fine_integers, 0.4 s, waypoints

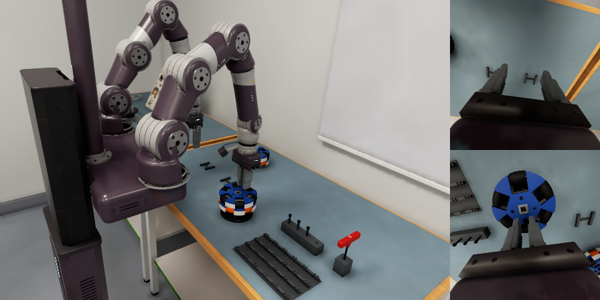R 386 -123 114, -2 -1 -100, 1 100 -1, 19. L 356 187 163, -1 0 -100, 1 100 0, 70. Base. Camera -246 -859 669, 54 73 -41, 81 -58 4
38618,-12319,11404,-133,-31260,83,1852,35615,18719,16314,-89,-31364,15,6983,0,0,0

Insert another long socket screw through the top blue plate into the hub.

42192,-27210,12507,-134,-31291,-68,2152,35617,18668,16320,-88,-31365,-1,6983,-5,-2,1
